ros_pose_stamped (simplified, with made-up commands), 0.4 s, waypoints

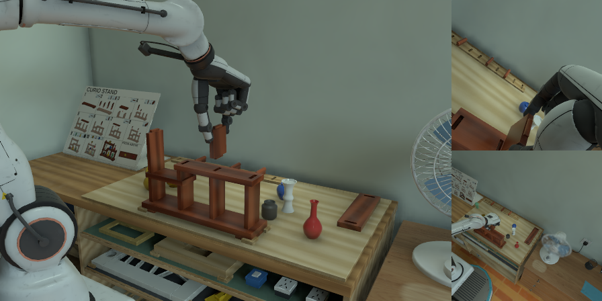R 490 -92 256, 9 0 -100, 100 -1 9, 30, tips 22 31 176, 21 102 178, 9 64 89, -15 60 80, -31 59 73. Base. Camera -297 -606 475, 82 51 -28, 53 -85 0
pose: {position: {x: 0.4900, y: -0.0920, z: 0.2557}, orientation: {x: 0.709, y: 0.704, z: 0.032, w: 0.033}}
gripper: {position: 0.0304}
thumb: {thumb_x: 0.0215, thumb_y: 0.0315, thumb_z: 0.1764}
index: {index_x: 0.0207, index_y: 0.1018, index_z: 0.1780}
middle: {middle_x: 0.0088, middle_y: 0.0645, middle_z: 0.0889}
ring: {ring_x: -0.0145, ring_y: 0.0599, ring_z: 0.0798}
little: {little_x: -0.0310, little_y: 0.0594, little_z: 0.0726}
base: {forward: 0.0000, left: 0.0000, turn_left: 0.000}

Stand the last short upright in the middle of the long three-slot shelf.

pose: {position: {x: 0.4821, y: -0.0929, z: 0.2335}, orientation: {x: 0.708, y: 0.705, z: 0.025, w: 0.027}}
gripper: {position: 0.0151}
thumb: {thumb_x: 0.0225, thumb_y: 0.0645, thumb_z: 0.1673}
index: {index_x: 0.0256, index_y: 0.0681, index_z: 0.1684}
middle: {middle_x: 0.0088, middle_y: 0.0645, middle_z: 0.0888}
ring: {ring_x: -0.0145, ring_y: 0.0619, ring_z: 0.0789}
little: {little_x: -0.0304, little_y: 0.0593, little_z: 0.0726}
base: {forward: 0.0000, left: 0.0002, turn_left: 0.000}
